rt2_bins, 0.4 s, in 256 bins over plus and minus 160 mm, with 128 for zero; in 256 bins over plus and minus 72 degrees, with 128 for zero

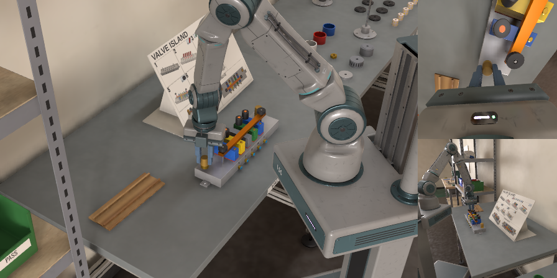R 330 -237 65, 0 0 -100, -87 50 0, 23. Base. Camera 692 1003 1148, -23 -75 -62, -96 29 0

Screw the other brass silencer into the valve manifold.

0 129 128 128 129 128 43 255 128 128 128
